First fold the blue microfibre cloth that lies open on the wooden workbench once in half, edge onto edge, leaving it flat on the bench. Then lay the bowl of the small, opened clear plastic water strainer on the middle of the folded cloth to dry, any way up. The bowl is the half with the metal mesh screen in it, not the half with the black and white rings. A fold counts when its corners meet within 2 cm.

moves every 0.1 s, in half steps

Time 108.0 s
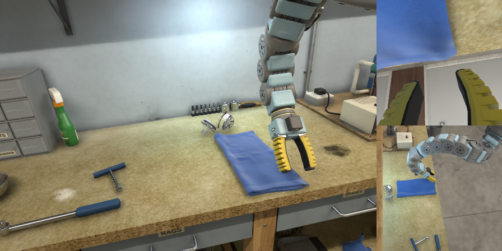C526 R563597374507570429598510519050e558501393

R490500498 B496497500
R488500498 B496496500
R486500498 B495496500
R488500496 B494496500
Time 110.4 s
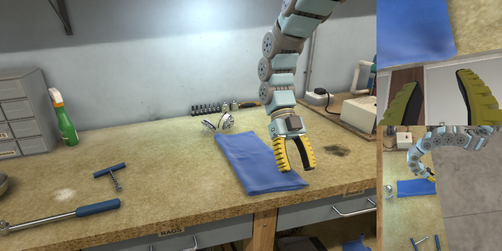C526 R563597374507570429598510519050e566501395

R468500494 B488490500
R468500494 B488490500
R468500492 B487489500
R468500494 B487489500
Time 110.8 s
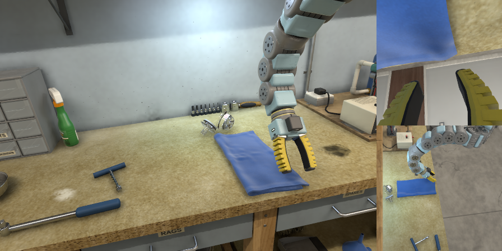C526 R563597374507570429598510519050e568501395

R466500494 B487489500
R466500492 B487489500
R468498496 B487489500
R468500494 B487489501
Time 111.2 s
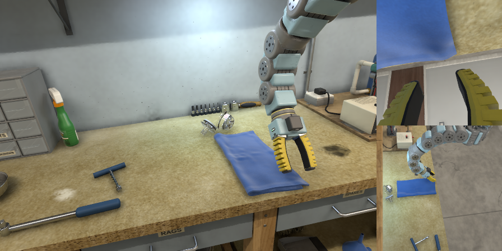C526 R563597374507570429598510519050e569501395

R466500494 B487489501
R466500494 B487489500
R466500496 B486489500
R466502494 B486489500
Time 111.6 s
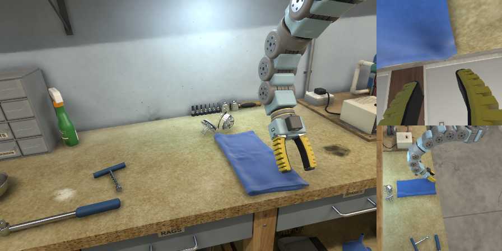C526 R563597373507570429598510519050e571502394

R466502494 B487489500
R466500494 B487489500
R466500492 B487489500
R468500492 B487489500
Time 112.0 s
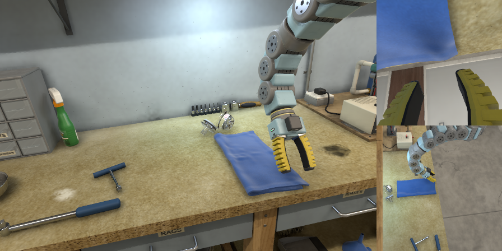C526 R563597374507570429598510519050e572503393

R468500492 B487489500
R468500492 B486489500
R466500492 B486489500
R466500492 B487489500
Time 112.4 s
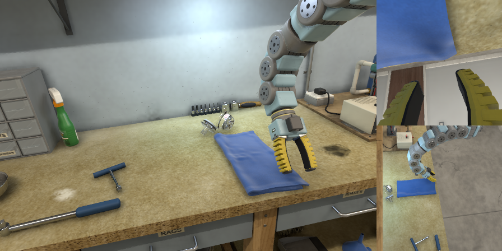C526 R563598373507570429598509519050e574504392

R466498496 B488490500
R468500496 B488490500
R468500494 B487490500
R470502492 B487490501
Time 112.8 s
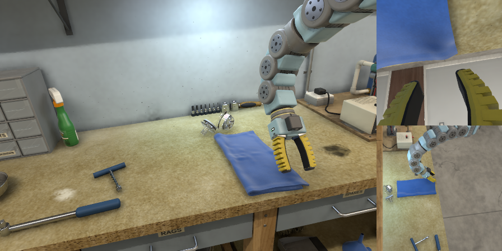C526 R563597374507570429598510519050e577505391

R470502492 B488489501
R470500494 B488490500
R472500494 B488491500
R470500494 B489490500
